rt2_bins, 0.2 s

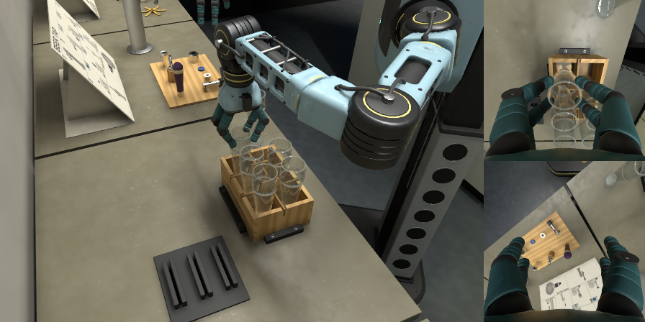R 558 -55 1083, 0 0 -100, 0 100 0, 112, tips 19 -66 131, 19 66 131, -19 66 131, -19 -66 131. L 409 306 964, -1 0 -100, -83 -56 1, 29, tips 19 23 130, 19 -23 131, -19 -24 131, -19 25 131. Camera 265 959 1486, 16 -73 -67, -98 -21 0

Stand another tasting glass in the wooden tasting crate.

0 128 128 128 128 128 128 0 128 128 128 128 128 128 128 128 128 128 128 128 128 128 125 128 128 128 222 128 128 128 128 128 128 128 128 128 128 128 128
